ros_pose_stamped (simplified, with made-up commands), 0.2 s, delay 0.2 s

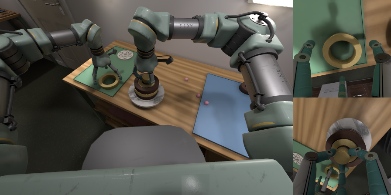R 475 -22 150, 21 -3 -98, -80 57 -19, 34, tips 0 -25 145, 22 13 145, -21 12 145. L 591 205 66, 0 0 -100, -26 -96 0, 142, tips 0 82 147, 71 -41 147, -71 -41 147. Base. Camera 100 -3 509, 58 -3 -81, -5 -100 0
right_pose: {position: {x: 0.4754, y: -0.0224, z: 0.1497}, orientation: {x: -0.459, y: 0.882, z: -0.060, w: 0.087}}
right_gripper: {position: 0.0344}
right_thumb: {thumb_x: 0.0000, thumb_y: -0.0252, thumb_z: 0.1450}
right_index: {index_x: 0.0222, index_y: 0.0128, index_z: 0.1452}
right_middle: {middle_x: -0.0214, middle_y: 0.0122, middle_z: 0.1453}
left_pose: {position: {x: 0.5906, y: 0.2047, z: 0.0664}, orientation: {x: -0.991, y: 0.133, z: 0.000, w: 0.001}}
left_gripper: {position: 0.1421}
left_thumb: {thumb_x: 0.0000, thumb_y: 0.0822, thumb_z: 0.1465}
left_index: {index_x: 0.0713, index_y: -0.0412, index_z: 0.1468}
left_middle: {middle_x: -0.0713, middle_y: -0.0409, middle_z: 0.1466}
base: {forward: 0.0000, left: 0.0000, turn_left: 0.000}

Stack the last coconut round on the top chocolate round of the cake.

right_pose: {position: {x: 0.4746, y: -0.0237, z: 0.1454}, orientation: {x: -0.459, y: 0.882, z: -0.060, w: 0.087}}
right_gripper: {position: 0.0196}
right_thumb: {thumb_x: 0.0000, thumb_y: -0.0073, thumb_z: 0.1371}
right_index: {index_x: -0.0025, index_y: 0.0005, index_z: 0.1314}
right_middle: {middle_x: 0.0024, middle_y: -0.0016, middle_z: 0.1307}
left_thumb: {thumb_x: 0.0000, thumb_y: 0.0817, thumb_z: 0.1465}
left_index: {index_x: 0.0713, index_y: -0.0410, index_z: 0.1469}
left_middle: {middle_x: -0.0705, middle_y: -0.0411, middle_z: 0.1468}
base: {forward: 0.0001, left: 0.0000, turn_left: 0.000}
